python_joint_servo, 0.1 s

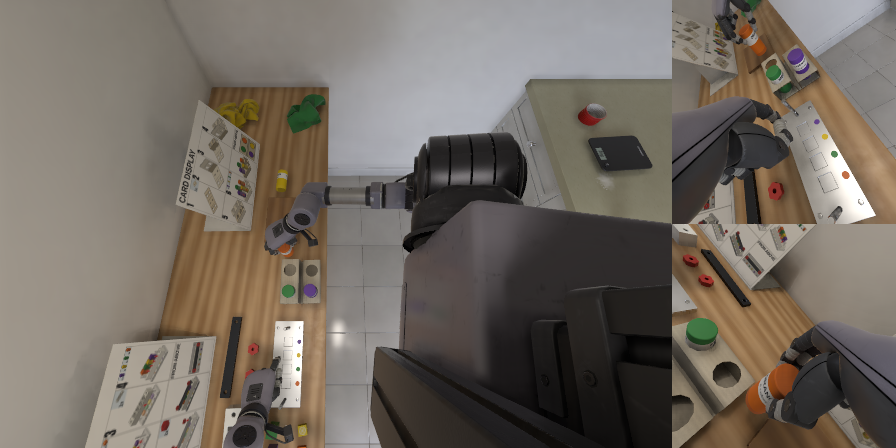R joints -15 24 94 -134 47 142, 370 -244 1020, 0 0 -100, 87 49 0, 35, tips 15 22 124, 23 71 125, 5 72 125, -12 43 55, -28 39 51. L joints -11 9 102 -147 83 106, 312 152 1036, -6 20 -98, -25 94 21, 0, tips 33 -78 95, 26 -110 121, 5 -40 64, -11 -37 59, -27 -36 54. Torso joints 768. Base. Camera 167 -53 1854, 5 -34 -94, -99 -14 0
right.servo_j([-0.267, 0.420, 1.647, -2.342, 0.825, 2.474])
right.gripper.move(0.035)
right.move_thumb(0.015, 0.022, 0.124)
right.move_index(0.023, 0.071, 0.125)
right.move_middle(0.005, 0.072, 0.125)
right.move_ring(-0.012, 0.043, 0.055)
right.move_little(-0.028, 0.039, 0.051)
left.servo_j([-0.194, 0.159, 1.773, -2.567, 1.455, 1.841])
left.gripper.move(0.000)
left.move_thumb(0.033, -0.078, 0.095)
left.move_index(0.026, -0.110, 0.121)
left.move_middle(0.005, -0.040, 0.064)
left.move_ring(-0.011, -0.037, 0.059)
left.move_little(-0.027, -0.036, 0.054)
torso.move(0.768)
base.move(0.000, 0.000, 0.000)

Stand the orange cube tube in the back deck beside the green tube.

right.servo_j([-0.290, 0.315, 1.713, -2.436, 0.878, 2.457])
right.gripper.move(0.020)
right.move_thumb(0.017, 0.043, 0.119)
right.move_index(0.022, 0.060, 0.122)
right.move_middle(0.005, 0.062, 0.122)
right.move_ring(-0.012, 0.042, 0.056)
right.move_little(-0.027, 0.039, 0.051)
left.servo_j([-0.195, 0.159, 1.772, -2.566, 1.454, 1.841])
left.move_middle(0.005, -0.041, 0.064)
